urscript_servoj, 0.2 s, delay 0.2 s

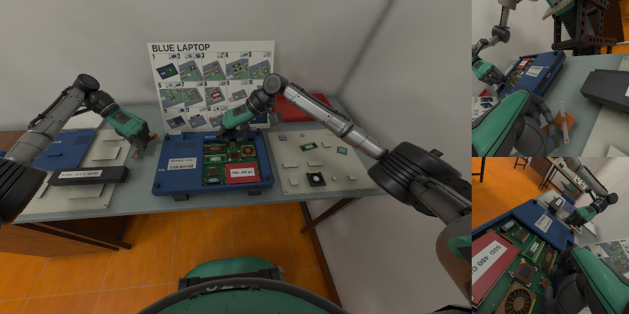R joints 61 32 -55 87 88 -73 -49, 510 -41 34, -1 5 -100, 1 100 5, 10, tips 17 29 107, 17 65 108, 6 43 74, -10 40 66, -21 39 60. L joints 68 31 -44 41 89 -109 -115, 537 276 1, -5 -8 -100, 52 85 -9, 0, tips 18 -36 108, 20 -52 108, 7 -45 62, -10 -43 56, -22 -42 51. Torso joints 236. Base. Head -6 46. Camera 137 -8 453, 59 -7 -80, -10 -100 1
servoj([1.0604, 0.5588, -0.9637, 1.5122, 1.5328, -1.2667, -0.8581]) # right
rq_move(228) # right
set_thumb([0.017, 0.029, 0.107]) # right
set_index([0.017, 0.065, 0.108]) # right
set_middle([0.006, 0.043, 0.074]) # right
set_ring([-0.010, 0.040, 0.066]) # right
set_little([-0.021, 0.039, 0.060]) # right
servoj([1.1802, 0.5352, -0.7713, 0.7177, 1.5601, -1.8975, -2.0145]) # left
rq_move(255) # left
set_thumb([0.018, -0.036, 0.108]) # left
set_index([0.020, -0.052, 0.108]) # left
set_middle([0.007, -0.045, 0.062]) # left
set_ring([-0.010, -0.043, 0.056]) # left
set_little([-0.022, -0.042, 0.051]) # left
set_torso([0.236])
set_base([0.000, 0.000, 0.0000])
set_head([-0.0999, 0.7982])

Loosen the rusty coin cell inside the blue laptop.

servoj([1.0515, 0.5443, -0.9668, 1.4819, 1.5312, -1.2564, -0.8864]) # right
set_index([0.017, 0.066, 0.108]) # right
set_middle([0.006, 0.044, 0.074]) # right
servoj([1.1787, 0.5366, -0.7702, 0.7213, 1.5612, -1.8980, -2.0122]) # left
set_thumb([0.019, -0.049, 0.100]) # left
set_index([0.022, -0.041, 0.100]) # left
set_ring([-0.010, -0.043, 0.057]) # left
set_little([-0.022, -0.042, 0.052]) # left
set_base([0.000, 0.000, -0.0001])
